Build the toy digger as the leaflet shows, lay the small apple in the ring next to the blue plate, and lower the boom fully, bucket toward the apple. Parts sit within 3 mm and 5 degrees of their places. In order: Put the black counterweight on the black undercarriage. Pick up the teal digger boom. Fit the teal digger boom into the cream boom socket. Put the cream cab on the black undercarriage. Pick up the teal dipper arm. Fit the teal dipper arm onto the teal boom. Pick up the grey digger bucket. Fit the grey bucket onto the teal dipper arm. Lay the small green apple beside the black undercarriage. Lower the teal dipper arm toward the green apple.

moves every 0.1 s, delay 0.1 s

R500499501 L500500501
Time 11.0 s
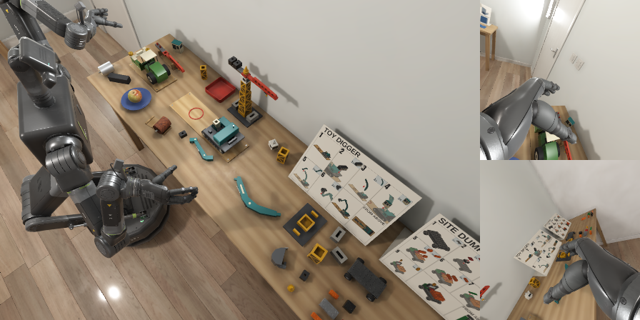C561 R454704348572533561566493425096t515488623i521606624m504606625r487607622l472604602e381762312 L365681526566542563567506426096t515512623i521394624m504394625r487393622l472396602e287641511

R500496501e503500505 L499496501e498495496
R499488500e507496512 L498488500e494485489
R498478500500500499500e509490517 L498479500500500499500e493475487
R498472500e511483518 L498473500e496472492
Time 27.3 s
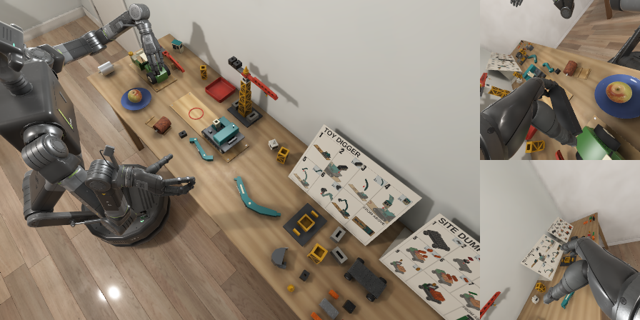C561 R455686349572533561566493425096t515488623i521606624m504606625r487607622l472604602e388750329 L398734519500600499472500596096t515516621i522385620m504389624r487397622l472400605e327719539

L531496498500520499500e539472493
L526498498500520500500t498482503m501513502e535473492
L523500499500520500500e533475489
L520501499500520499500e531474488
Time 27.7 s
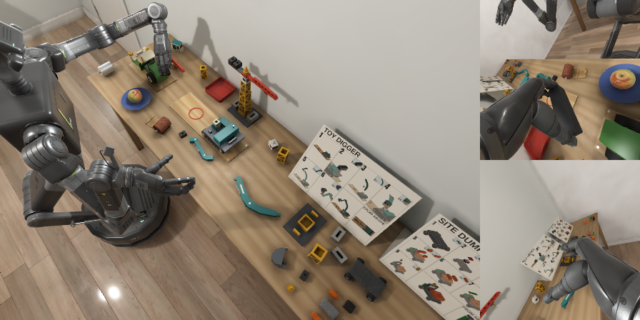C561 R455687349572533561566493425096t515488623i521606624m504606625r487607622l472604602e388750329 L410734518500600499500501600096t515516621i522385620m505389624r487397622l472400605e342708536

L517502499500520499500e528474486
L513502499501520499500t499482503i498528508m500513502e527477485
L509500499501520499500e525479485
L506500499500520500500e522479484
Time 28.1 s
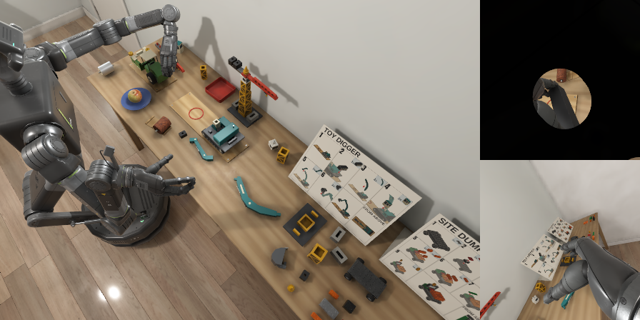C561 R455687349572533561566493425096t515488623i521606624m504606625r487607622l472604602e388750329 L416735518500600500529500596096t515516621i522385620m504389624r487397622l472400605e353698529

L504499500500518500500e518483485
L501499500501512499500
hold
L498498501500500500500
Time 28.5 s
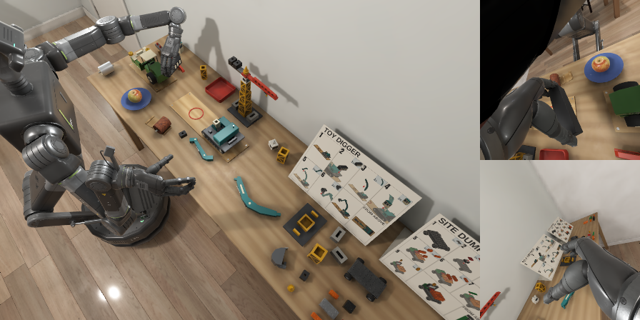C561 R455687348572533561566493425096t515488623i521606624m504606625r487607622l472604602e388750329 L418735518501600500545500589096t515516621i521385620m504389624r487397622l472400605e358694526

hold
L499499500
Lt498483503
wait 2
L497499500
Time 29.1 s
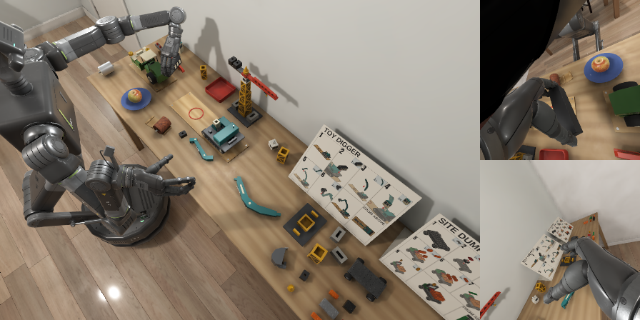C561 R455686348572533561566493425096t515488623i521606624m504606625r487607622l472604602e388750329 L418735518500600500545500590096t515516621i521385620m504389624r487397622l472400605e358694526

hold
hold
Lt498484502i498529508
hold
hold
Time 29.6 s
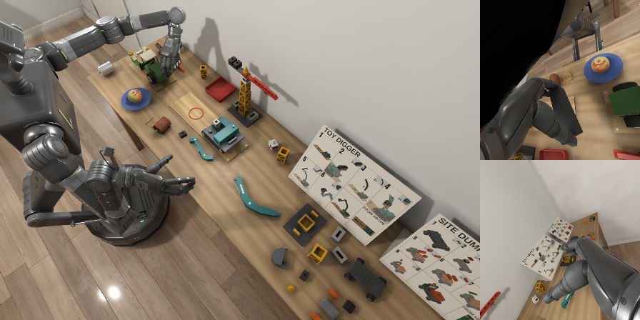C561 R455686349572533561566493425096t515488623i521606624m504606625r487607622l472604602e388750329 L417735518500600500545500590096t515516621i521385620m504389624r487397622l472400605e357694526

B502497498
B506490490
B512479480
B519467469
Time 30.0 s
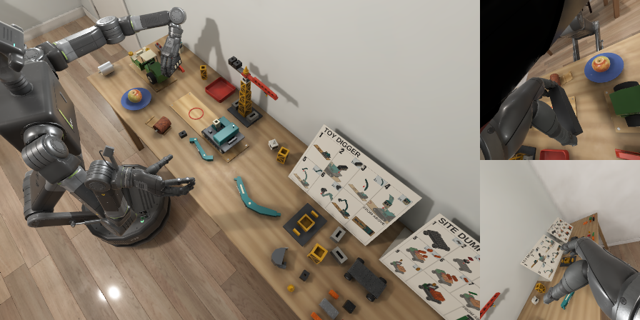C561 R455686345574533559565492424096t515488623i521606624m504606625r487607622l472604602e389750325 L420735515501600499546500589096t516515621i521385620m504389624r487397622l472400605e364694522

B524457460
L503499496 B528449453
Lt497486502i499529508m501514502 B531444448
B532442446
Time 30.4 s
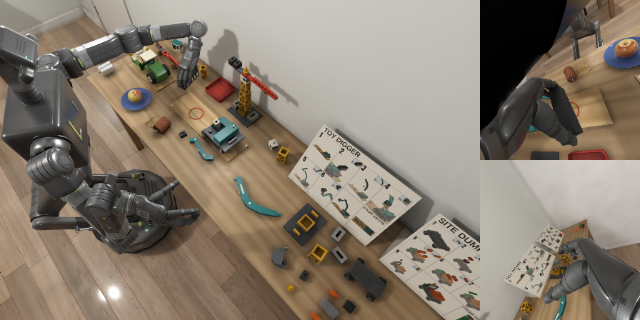C561 R463687315580533550555493417096t515488623i521606624m504606625r487607622l472604602e395750302 L449735488500600499556500583096t516515621i521385620m504389624r487397622l472400605e395694501

B531442445
B530443447
B528448452
B525455459
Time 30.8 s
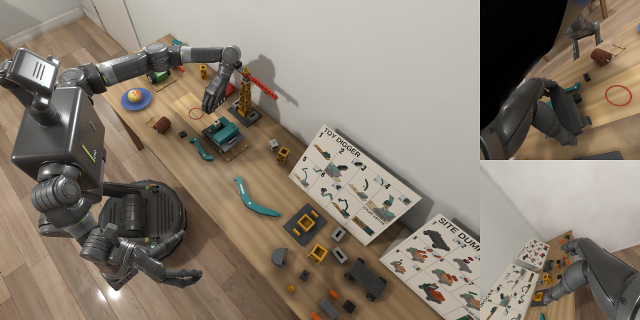C561 R467687276587533538542493409096t515488623i521606624m504606625r487607622l472604602e398750274 L479735450500600500568500573096t516516621i522386621m504389624r487397622l472400605e427694471

B520466468
B514477478
R497496506499500500500 B507488488
Li499530508
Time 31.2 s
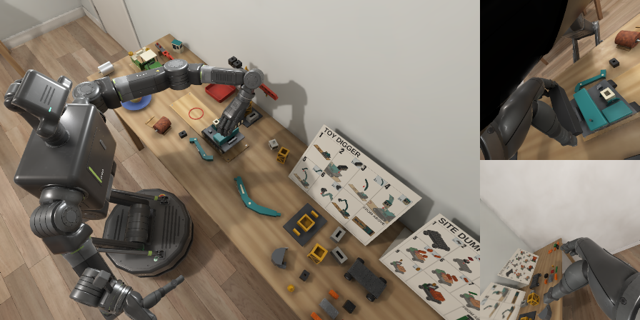C561 R467687254590533530534493406096t515488623i521606624m504606625r487607622l472604602e398750261 L494735426500600500574500567096t515516621i522386621m504389624r487397622l472400605e441695456

hold
hold
hold
R501501497
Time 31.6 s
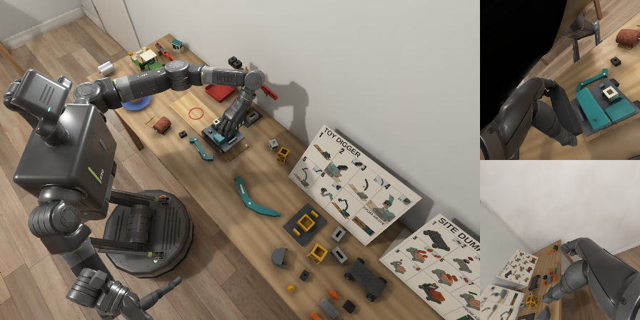C561 R466686255590533530534492406096t515488623i521606624m504606625r487607622l472604602e397750261 L493735427500600499574500567096t515516621i522386621m505389624r487397622l472400605e441695456

hold
hold
hold
hold
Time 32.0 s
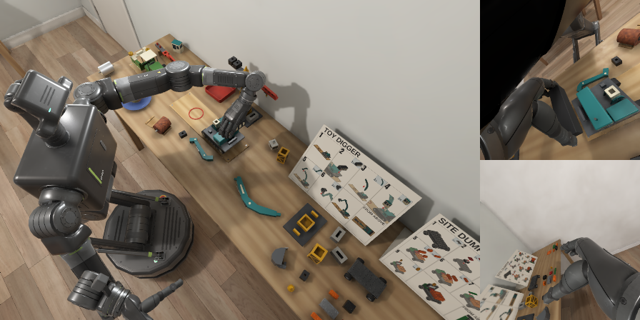C561 R467687254589533530534493406096t515488623i521606624m504606625r487607622l472604602e397750261 L494735426500600500574500567096t515516621i522386621m505389624r487397622l472400605e441694456

hold
R503498505492498499500 L499487500e500491500
R509497511484496499500 L499473500e500479500
R517496521481494499500 L498460500500500499500e500466500
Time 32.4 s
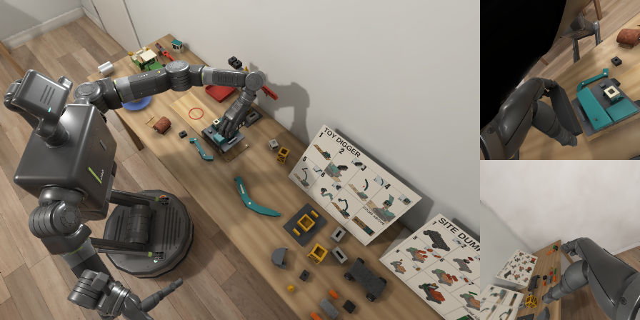C561 R468686256589535529536486408096t515488623i521606624m504606625r487607622l472604602e396750260 L494732426500600500574500567096t515516621i522386621m505389624r487397622l472400605e441691456

R524496530481494498500 L498460500e498463498
R529498540482495498500 L498487499500500499500e498481501
R529502548483495498500 L498523499e498506505
R524506554485495499500 L498546500i498531508
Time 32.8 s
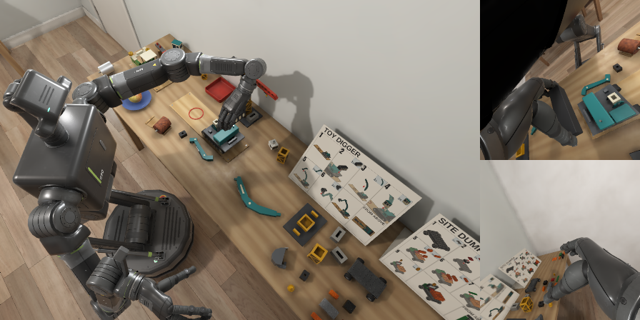C561 R478686268588541526542462417096t515488623i521606624m504606625r487607622l472604602e399748260 L493723425501600500574499567096t515516621i522386621m505389624r487397622l472400605e441683456

R518509557486496499500 L498548501
R513512557488497498500 L498543500500501499500
R509515557490497498500 L498537500
R506517557490496499500e512510525 L498531500
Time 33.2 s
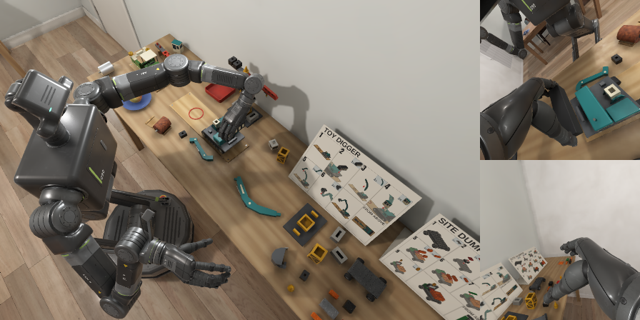C561 R486691291587544522545446429096t515488623i521606624m504606625r487607622l472604602e405751268 L493743425501600500575499567096t515516621i522386621m505389624r487397622l472400605e440693458

R505517556491497500500e511509526 L499525500
R504518556492497499500e510510529 L499519500
R503519557492497499500e508511532 L499514500
R501521557492497500500e506511532 L499507500
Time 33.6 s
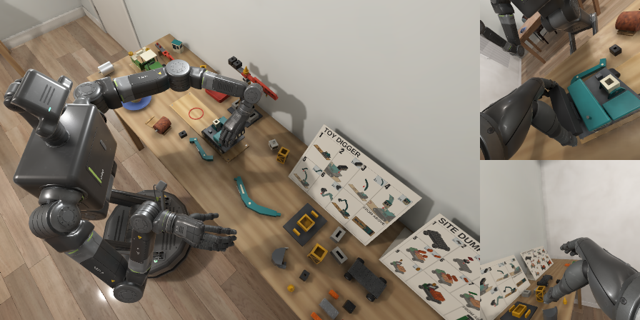C561 R489698314587546520547438438096t515488623i521606624m504606625r487607622l472604602e410755280 L493753425502600500575499566096t515516621i522386621m505389624r487397622l472400605e440697457

R500520556492497500500e505510533 L499501500
R499521555492497499500e503509531
R497522555491497499500e501509531
R496522555491497499500e502505528
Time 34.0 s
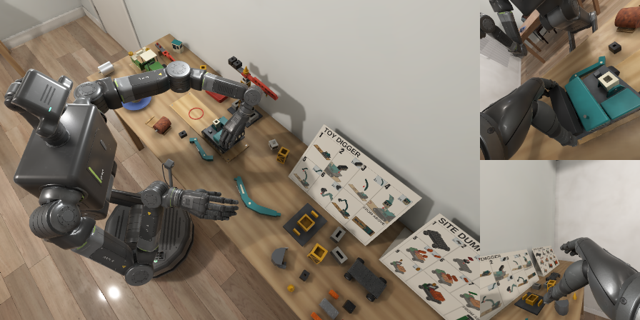C561 R489707337586547517549430447096t515488623i521606624m504606625r487607622l472604602e411759293 L493754426502600500575499566096t515516621i522386621m505389624r487397622l472400605e440697457

R494523554491497499500e508499520
R492523553491497499500e509497518 Lt498485502i498532508m501514502
R490525552490497500500e505500523
R487525551489496500500e499503526
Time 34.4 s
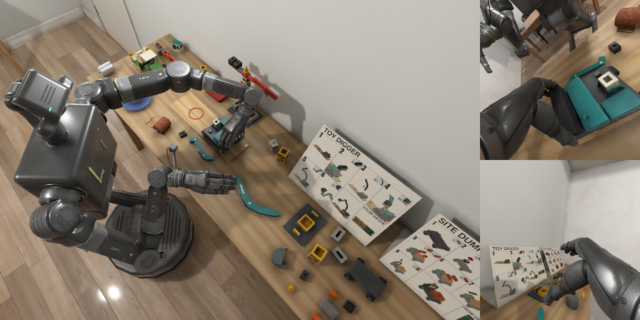C561 R487717359586548513549423459096t515488623i521606624m504606625r487607622l472604602e414759302 L493754426502600500575499566096t516516621i522386621m505389624r487397622l472400605e440697457

R484527551489496499500e496504526
R481527548489496499500e494504524
R480527544488496499500e494504523
R480525539487496500500e495503519
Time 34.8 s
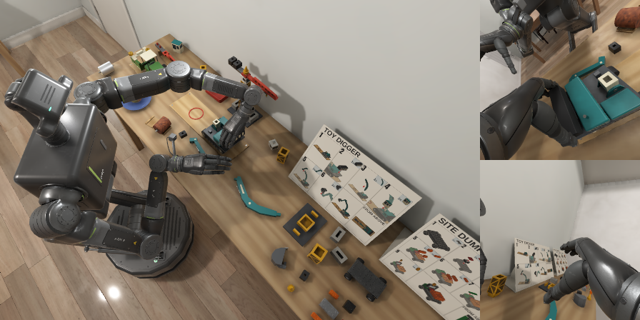C561 R481729380586550509550417474096t515488623i521606624m504606625r487607622l472604602e412761313 L493754426502600500575499566096t515516621i522387621m505390624r487397622l472400605e440697457

R482522533486496500500
R486516526485495499500
R489512518484495499500
R494506509489496499500
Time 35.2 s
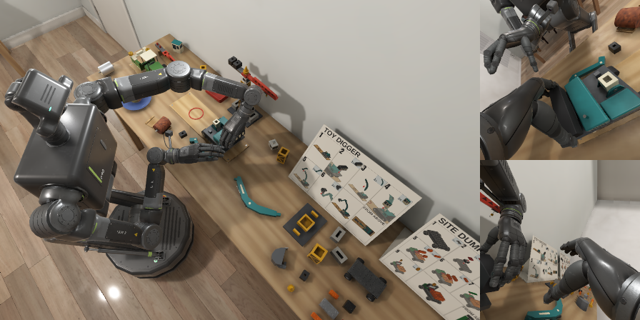C561 R475737393587550504550414495096t515488623i521606624m504606625r487607622l472604602e411761317 L493754426502600500575499566096t515517620i522388622m505391625r487397622l472400605e440697457

Lm501510501
hold
R499498499
hold
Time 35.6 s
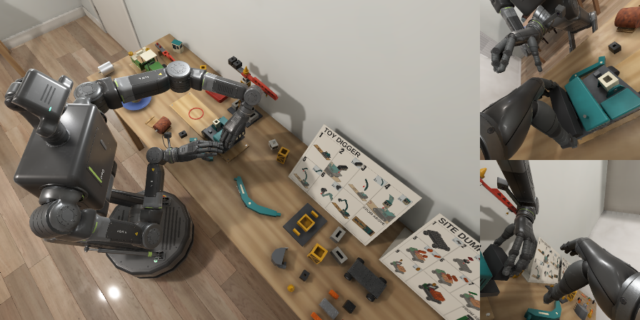C561 R474738394587550503550413502096t515488623i521606624m504606625r487607622l472604602e411761317 L493754426502600500575499566096t515518620i522389622m505392625r487397622l472400605e440697457

hold
hold
R498498498 L499498498
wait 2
Lt500483503m500510501
L499498499
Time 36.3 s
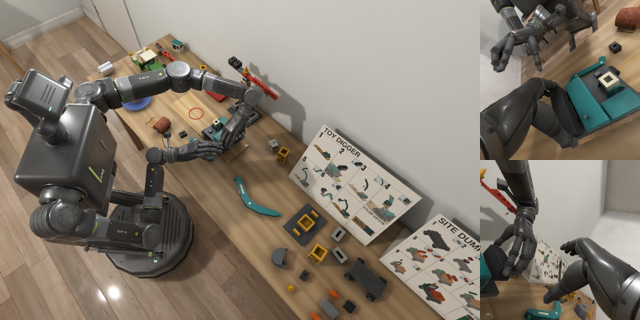C561 R473738394587550503550413502096t515488623i521606624m504606625r487607622l472604602e411761317 L493754425502600500575499566096t515517620i522389622m505392625r487397622l472400605e440697457

hold
L498499499500500502500
L497502501499500505500
L496504501499500506500
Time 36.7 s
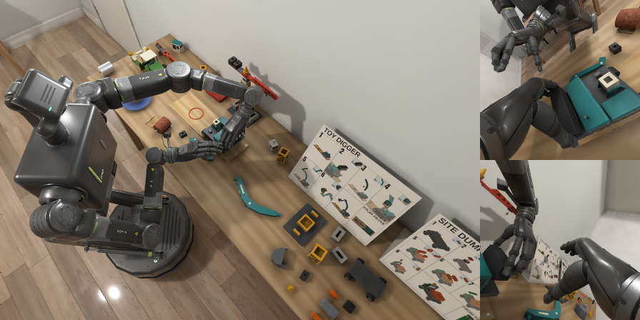C561 R473738394587550503550413502096t515488623i521606624m504606625r487607622l472604602e411761317 L492755426499600499575501566096t516517620i521389622m504392625r487397622l472400605e441698455

L497502500499500504500
hold
R499498499 Lt498483504i498529507
hold
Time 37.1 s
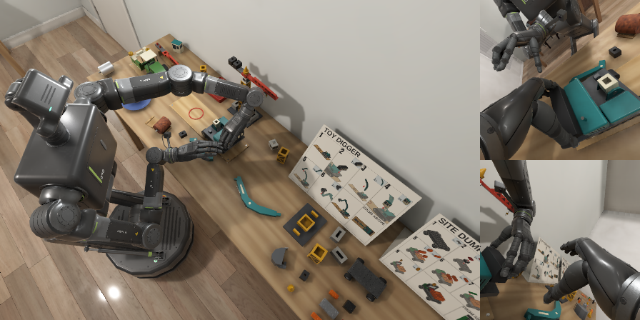C561 R473738394587550503550413502096t515488623i521606624m504606625r487607622l472604602e411761317 L492756426495600498575505566096t516518620i521389622m504392625r487397622l472400605e442699454

hold
hold
L499499500
L499501500t498482504i499527506m501508501
L499502499
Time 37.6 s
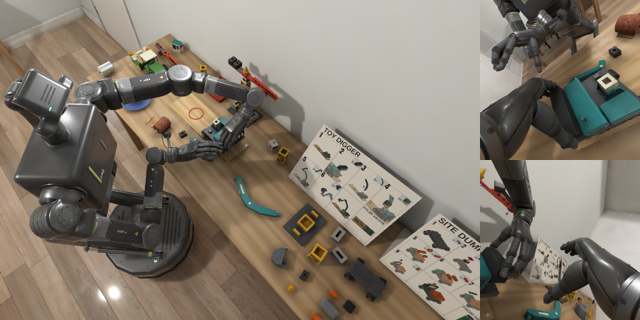C561 R473738394587550503550413502096t515488623i521606624m504606625r487607622l472604602e411761317 L492756426495600499575505566096t516519620i521389622m504392625r487397622l472400605e442699454

L499502498
L499502499
L499503499
L499503499
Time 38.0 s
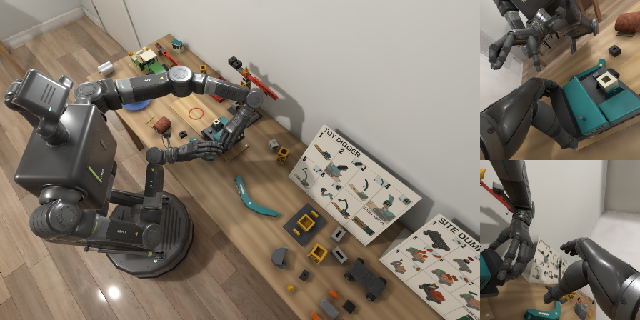C561 R473738394587550503550413502096t515488623i521606624m504606625r487607622l472604602e411761317 L492758426495600498575505566096t515519620i522390622m504392625r487397622l472400605e442700453

hold
L498500499
hold
hold
